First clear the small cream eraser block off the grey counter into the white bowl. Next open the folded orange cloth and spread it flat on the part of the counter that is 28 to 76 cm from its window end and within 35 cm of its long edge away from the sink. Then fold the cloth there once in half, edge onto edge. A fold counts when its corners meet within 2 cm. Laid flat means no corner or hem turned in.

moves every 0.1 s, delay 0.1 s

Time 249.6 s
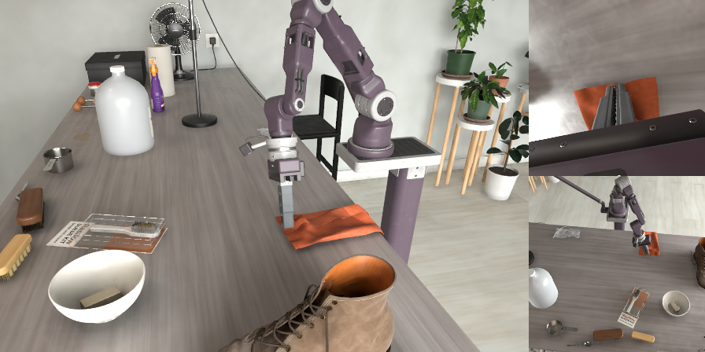C527 R515628437507593464481537591003e526512487

R557502502
R556502503
R553502504
R549502504
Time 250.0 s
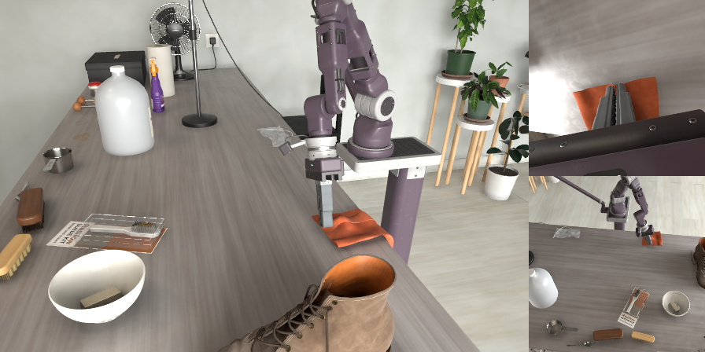C527 R537628438507593464481537591003e537507481

R542502503
R534502503
R526502502
R517502502
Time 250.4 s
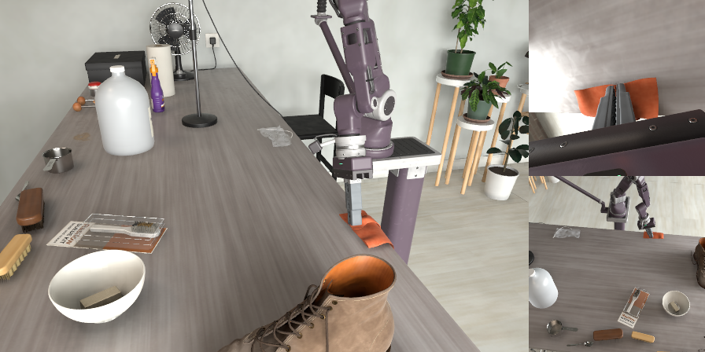C527 R552628439507593464481537591003e545505477

R508502501
hold
hold
Re494503500
